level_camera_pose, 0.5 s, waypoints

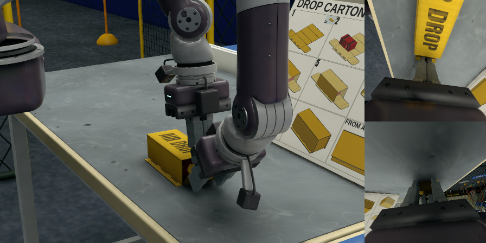R 28 392 906, -31 69 65, -90 0 -43, 32. L 20 361 924, 5 99 -11, 90 0 43, 5. Base. Camera 416, -1 31 95, 100 3 0
R507598477469569565410500457032 L505590481505599489590500543005 B500500500

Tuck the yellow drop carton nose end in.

R507598478469569565409499458032 L505590481506599488590500543007
